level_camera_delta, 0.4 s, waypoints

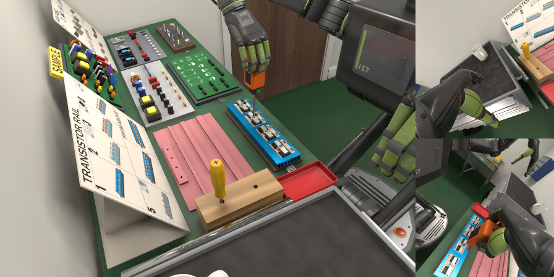R 84 408 718, 6 100 1, 46 -2 -89, 36, tips 15 21 124, 22 71 126, 4 72 125, -12 63 121, -27 67 109. L 244 307 294, 0 100 0, 87 0 49, 96, tips 15 12 123, 21 -106 124, 4 -106 125, -13 -107 122, -28 -104 102. Base. Camera 1431, -7 68 73, 100 10 0

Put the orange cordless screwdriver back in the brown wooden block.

R500502500500480499485t504541484i498477493m501485494r501497499l500500500 L500500500 B500500500
